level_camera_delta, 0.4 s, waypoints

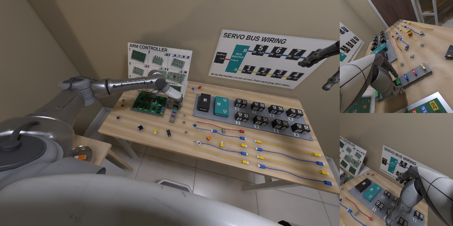R 485 262 349, -30 95 2, 8 0 100, 104, tips 9 -10 133, 25 112 135, 6 113 135, -11 113 131. L 33 623 485, 3 100 -1, -98 3 20, 15, tips 15 -29 134, 16 -73 135, 7 -47 80, -11 -44 71. Base. Head 14 54. Camera 651, 0 82 58, 100 0 0

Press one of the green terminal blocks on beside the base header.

R500500500m500500500 L500502499500500500492t500494500i500506500m500500500r500500500 B500500500 E500500
